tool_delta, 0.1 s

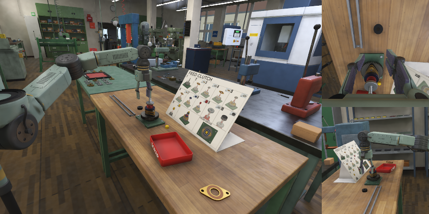R -91 325 926, 0 100 0, 84 0 54, 56. Base. Camera 1304, 1 39 92, 100 -4 0

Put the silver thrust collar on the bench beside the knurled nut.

R452493477501499500500 B500500500
